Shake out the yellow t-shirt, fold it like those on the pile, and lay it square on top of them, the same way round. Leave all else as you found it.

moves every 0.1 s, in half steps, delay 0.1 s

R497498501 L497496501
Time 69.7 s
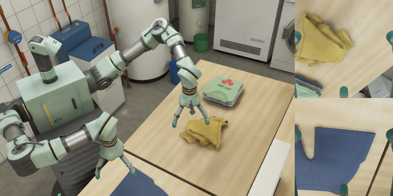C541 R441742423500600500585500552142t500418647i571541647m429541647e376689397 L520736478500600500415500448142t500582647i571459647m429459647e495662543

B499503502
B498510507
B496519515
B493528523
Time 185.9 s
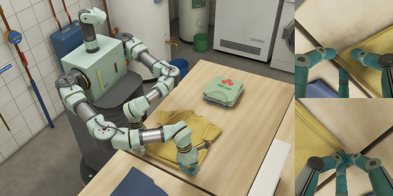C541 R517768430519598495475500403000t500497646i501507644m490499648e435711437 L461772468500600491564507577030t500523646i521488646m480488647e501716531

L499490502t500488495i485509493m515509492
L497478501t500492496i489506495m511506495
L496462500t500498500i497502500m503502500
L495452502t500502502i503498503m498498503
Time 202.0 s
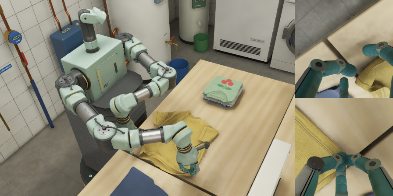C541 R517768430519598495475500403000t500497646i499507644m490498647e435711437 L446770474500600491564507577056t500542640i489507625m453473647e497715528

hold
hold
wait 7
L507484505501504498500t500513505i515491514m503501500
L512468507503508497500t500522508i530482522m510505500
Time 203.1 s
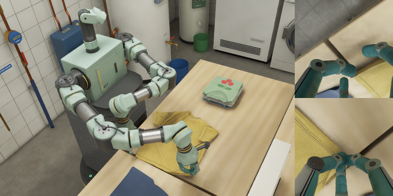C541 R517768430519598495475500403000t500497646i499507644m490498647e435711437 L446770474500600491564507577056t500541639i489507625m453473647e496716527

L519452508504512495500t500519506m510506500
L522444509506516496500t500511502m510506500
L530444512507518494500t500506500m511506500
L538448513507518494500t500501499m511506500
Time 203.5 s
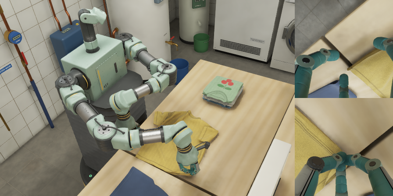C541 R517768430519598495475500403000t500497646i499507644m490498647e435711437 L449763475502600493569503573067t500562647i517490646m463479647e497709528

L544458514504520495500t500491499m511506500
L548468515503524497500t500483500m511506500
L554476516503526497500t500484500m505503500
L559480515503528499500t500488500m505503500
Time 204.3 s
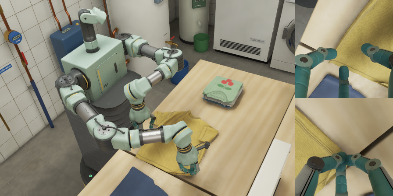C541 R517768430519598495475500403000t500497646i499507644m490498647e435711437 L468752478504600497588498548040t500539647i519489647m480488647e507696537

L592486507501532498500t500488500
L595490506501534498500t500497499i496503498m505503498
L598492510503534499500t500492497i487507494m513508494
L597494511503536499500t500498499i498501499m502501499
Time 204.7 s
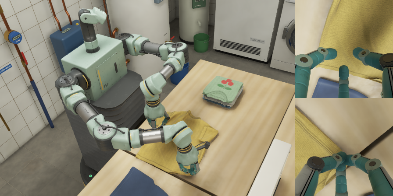C541 R517768430519598495475500403000t500497646i499507644m490498647e435711437 L485750479504600497596497529030t500525647i518490647m481489647e513693544

L592494512503536499500t500492498i495503497m505503497
L585494509500536500500t500501502i508496503m493496503
L582496510500534500500t500500502
L580500511500534500500
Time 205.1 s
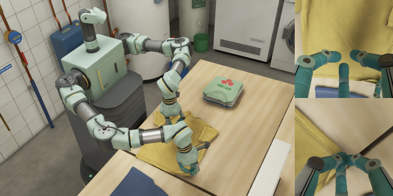C541 R517768430519598495475500403000t500497646i499507644m490498647e435711437 L504750481503600498600497504021t500521646i515492645m485492645e518691551

L583506512502534501500
L587510509502534501500
L587514509502534501500
L585516509500532500500
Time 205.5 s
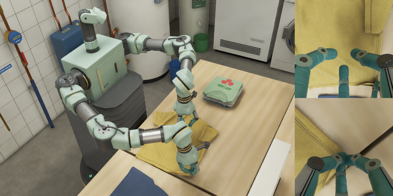C541 R517768430519598495475500403000t500497646i499507644m490498647e435711437 L517751482502600498599498485027t500522647i519490646m482489646e519691554

L579518508500530500500
L572522508500530500500
L562524508501530498500
L552526506501528498500
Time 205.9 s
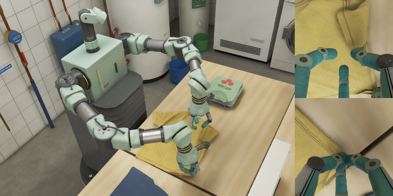C541 R517768430519598495475500403000t500497646i499507644m490498647e435711437 L532755483500600499594499467027t500522647i519490646m482489646e520693554

L539526505500526500500
L528528505502524501500
L517528505500520500500
L509532506500516500500
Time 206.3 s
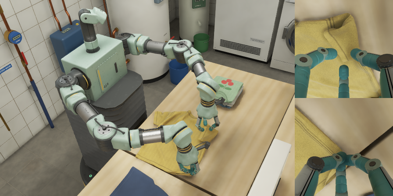C541 R517768430519598495475500403000t500497646i499507644m490498647e435711437 L540760484500600499587500451027t500522647i519490646m482489646e519697552

L502538505500510500500
L498542504500508500500
L497530501
hold
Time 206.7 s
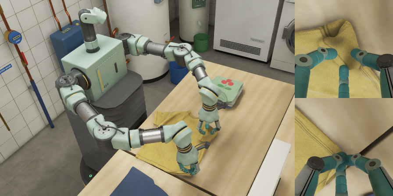C541 R517768430519598495475500403000t500497646i499507644m490498647e435711437 L542767484500600500583500444027t500522647i519490646m482489646e519701551

hold
hold
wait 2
L498500504
L498504504
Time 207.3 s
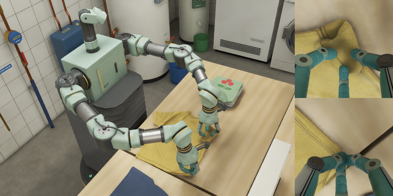C541 R517768430519598495475500403000t500497646i499507644m490498647e435711437 L541769484500600500582500443027t500522647i519490646m482489646e519702551

L498508506
L498510506
L498510506
L498512504
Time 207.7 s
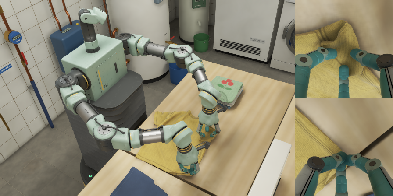C541 R517768430519598495475500403000t500497646i499507644m490498647e435711437 L542771484500600499582500443027t500522647i519490646m482489646e520703551

L498510504
L498508504
hold
L498500504
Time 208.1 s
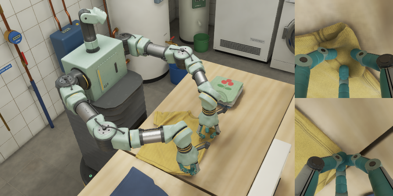C541 R517768430519598495475500403000t500497646i499507644m490498647e435711437 L542773484500600500582500443027t500521647i519490646m482489646e520704551

Lt500501500
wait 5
Lt500495500i496502500m504502500
hold
Lt500495500i496502500m504502500
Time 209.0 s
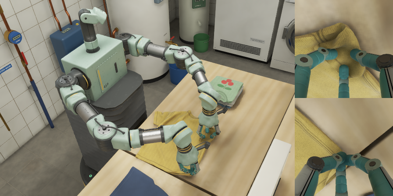C541 R517768430519598495475500403000t500497646i499507644m490498647e435711437 L542773484500600500582500443024t500519647i517490646m483490647e520705551

Lt500495500i496502500m504503500
Lt500495500i496502500m504503500
Lt500495500i496502500m504503500
Lt500494500i496502500m505502500
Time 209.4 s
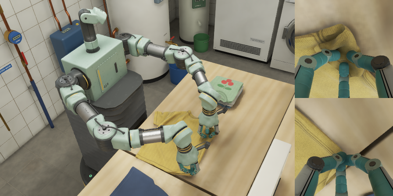C541 R517768430519598495475500403000t500497646i499507644m490498647e435711437 L542773484500600500582500443012t500513647i513493647m487493647e520705551

Lt500494500i496502500m505502500
Lt500494500i496503500m505503500
Lt500494500i495503500m505503500
Lt500493499i495503500m506504499
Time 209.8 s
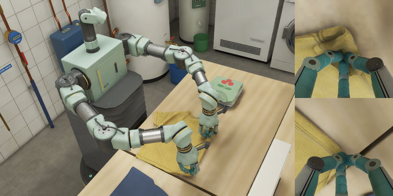C541 R517768430519598495475500403000t500497646i499507644m490498647e435711437 L542773484500600500582500443003t500508648i509495647m491494648e520705551

Lt500497498i494503499m507505498
Lt500497498i494504499m503503498
Li493504499
Lt500492496i494503496m509505495
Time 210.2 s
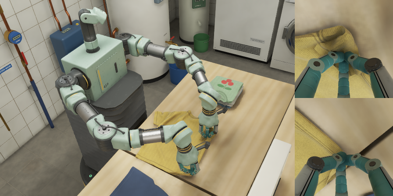C541 R517768430519598495475500403000t500497646i499507644m490498647e435711437 L542773484500600500582500443001t500508648i506497648m491495649e520705551

Lt500489495i491505494m513508493
Lt500487494i489506492m516509491
hold
Li490506493
Lm515510491
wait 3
L496498505
hold
hold
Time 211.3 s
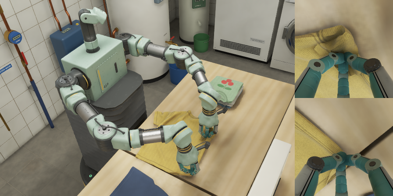C541 R517768430519598495475500403000t500497646i499507644m490498647e435711437 L542773484500600500582500443000t500507648i504497647m492494649e520705551

L498498504
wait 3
L497492503
L496484505
L495476507
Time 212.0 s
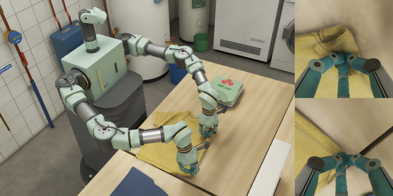C541 R517768430519598495475500403000t500497646i499507644m490498647e435711437 L541773484500600500582500443000t500507648i504497647m492494649e520705552

L494472509
L493472506
L494476504
L497482503
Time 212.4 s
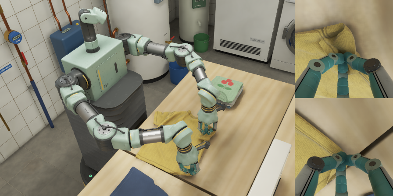C541 R517768430519598495475500403000t500497646i499507644m490498647e435711437 L541768485500600499582500443000t500506648i504496647m493494648e520702553

hold
L498496504
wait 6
R493494501 L496490505500498500500
R487490501 L495484507
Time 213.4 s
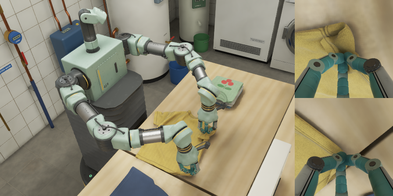C541 R517768430519598495475500403000t500497646i499507644m490498647e435711437 L541767485500600500582500443000t500506648i504497647m493494648e520701553

R482488501498502499500 L493476508500496500500
R480486502 L488474508500494500500
R479486504496502498500 L486472507500494500500
R475486503 L484474507500494500500
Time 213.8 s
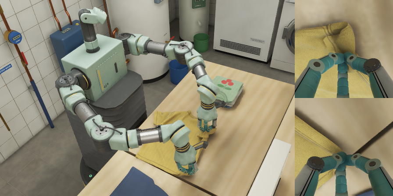C541 R515767430520598495475500403000t500497646i499507644m490498647e432710435 L540764486500600500584500445000t500506648i504497647m493494648e521698554

R475486503496502498500 L482474508500492500500
R473486502 L479476509500492500500
R472486504497504497500 L478476511500492500500
R472488506 L476478512500492500500
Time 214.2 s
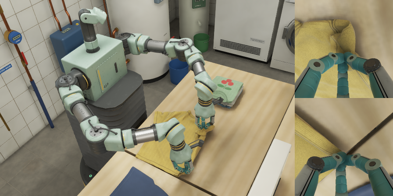C541 R511765430521598492474498404000t500497646i499507644m490498647e428709432 L537760486500600500586500449000t500506648i504497647m494494648e521695556

R473490508496504498500 L476482512500490500500
R473492508 L473486513500490500500
R473496508498504499500 L471492514500490500500
R472498510 L468496515500488500500e507510514
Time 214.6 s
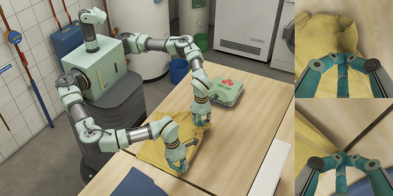C541 R506763431522597490472497404000t500497646i498507643m490498647e423708430 L533757488500600500589500454000t500506648i504497647m494494648e522693558

R472500510498504499500i481480479 L465504516500488500500
R471500512498504499500 L462510519500486500500
R471502512498506499500 L459512522499486502500
R471502514501506498500 L460512523499486502500
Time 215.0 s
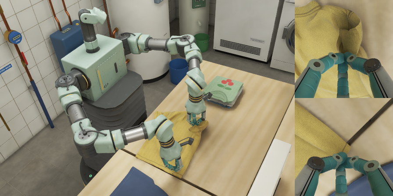C541 R501764432522597489469496405000t500498645i494507642m490498647e418707428 L527757490500600500592499461000t500506648i504497647m494494648e524694561

R472502515501506498500t500522484 L459512522499488502500
R475504514500506500500 L461514521500488500500
R479504515 L465514518500490500500
R481506514497504501500 L470516516500490500500
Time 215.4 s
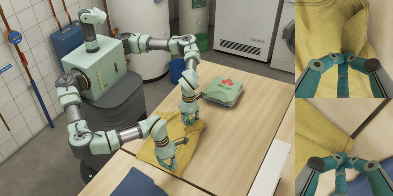C541 R496765434523597488466496406000t500498645i494507642m490498647e414707426 L520760494500600499595500469000t500506648i504497647m494494648e526696564

R482508512 L472518515500492500500
R484512513499504502500 L475520514500492500500
R487514512 L476522512500492500500
R487514510 L478524511500492500500
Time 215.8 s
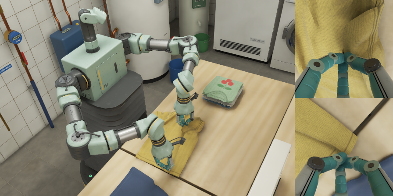C541 R493767436522597486464495407000t500498645i494507642m490498647e412708425 L515764496500600499597500474000t500506648i504497647m494494648e527699566

R487516510499502502500 L479526509
R487514510 L481526510500496500500
R489514511499504502500 L485522509500496500500
R492510510 L490518509500496500500
